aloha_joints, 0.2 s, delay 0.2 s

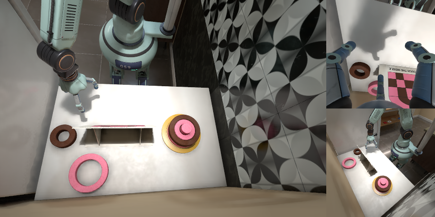R joints 30 14 126 8 33 -107, 315 -189 107, 0 1 -100, 34 94 1, 122, tips 0 -70 147, 60 35 147, -59 34 147. Torso joints 269. Base. Camera 663 33 792, -39 17 -91, 5 98 17
[0.526, 0.251, 2.195, 0.147, 0.577, -1.871, 0.86, 0.000, -0.070, 0.147, 0.060, 0.035, 0.147, -0.059, 0.034, 0.147, 0.269, 0.000, 0.000, 0.000]

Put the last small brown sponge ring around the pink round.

[0.607, 0.382, 2.008, 0.140, 0.635, -1.939, 0.87, 0.000, -0.070, 0.146, 0.060, 0.035, 0.147, -0.060, 0.034, 0.147, 0.269, 0.000, 0.000, 0.000]
